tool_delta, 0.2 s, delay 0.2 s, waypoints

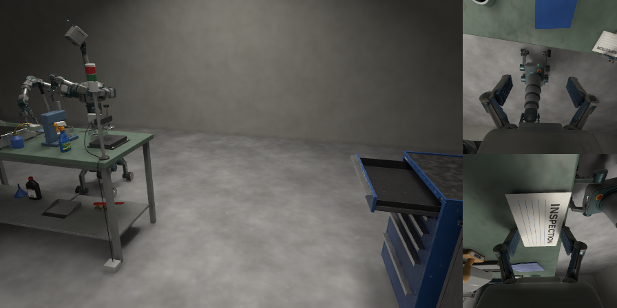R -1884 762 2795, 28 95 -9, 30 0 95, 75. L -1596 540 2785, 0 100 0, -99 0 13, 96. Base. Camera 776, 0 35 94, 100 -1 0

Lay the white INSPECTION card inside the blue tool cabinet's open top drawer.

R479499439500500500496 L500500500500500500500 B500500500
